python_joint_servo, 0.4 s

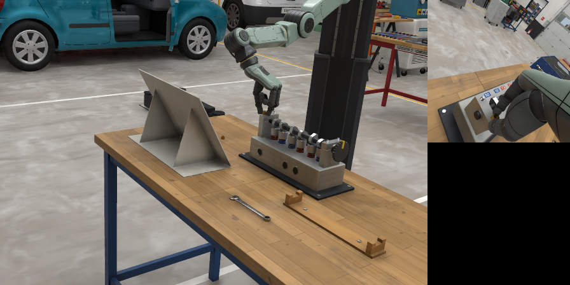R joints 32 55 34 35 -102 -108, 672 -250 1044, 0 -1 -100, 19 98 -1, 2, tips 19 40 149, 21 68 151, 8 52 89, -13 49 80. Torso joints 801. Base. Camera 2388 -59 1549, -92 -20 -35, -23 97 7
arm.servo_j([0.566, 0.965, 0.593, 0.605, -1.779, -1.888])
arm.gripper.move(0.002)
arm.move_thumb(0.019, 0.040, 0.149)
arm.move_index(0.021, 0.068, 0.151)
arm.move_middle(0.008, 0.052, 0.089)
arm.move_ring(-0.013, 0.049, 0.080)
torso.move(0.801)
base.move(0.000, 0.000, 0.000)

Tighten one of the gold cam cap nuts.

arm.servo_j([0.586, 0.816, 0.891, 0.646, -1.744, -1.578])
arm.gripper.move(0.000)
arm.move_thumb(0.022, 0.064, 0.140)
arm.move_index(0.026, 0.045, 0.141)
arm.move_middle(0.008, 0.052, 0.083)
arm.move_ring(-0.013, 0.049, 0.074)
